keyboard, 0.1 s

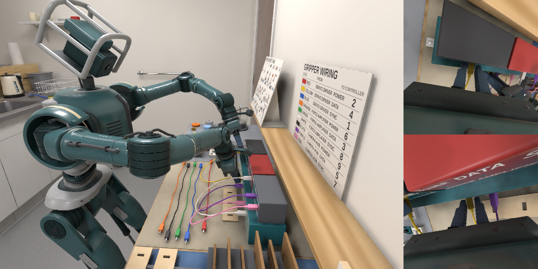R 126 457 738, 36 90 25, -9 30 -95, 18. L 157 393 839, 32 88 -36, -9 -35 -93, 18. Base. Camera 506, 0 36 93, 100 1 0

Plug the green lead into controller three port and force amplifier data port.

R> a2 r2 L> a1 r1 w1 z8
